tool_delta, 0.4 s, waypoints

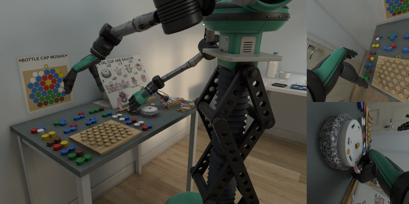R -121 463 1205, -67 72 21, -31 -1 -95, 13, tips 15 26 124, 15 64 125, 6 44 70, -10 41 62, -21 40 56. L -250 230 814, 0 100 0, 99 0 11, 96, tips 15 12 123, 21 -106 124, 4 -106 125, -13 -107 122, -28 -104 102. Base. Camera 476, 0 32 95, 100 -1 0

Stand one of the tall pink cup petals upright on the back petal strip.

R492500491500500500487t501504499i500496499m500500500r500500501l500499501 B500500500
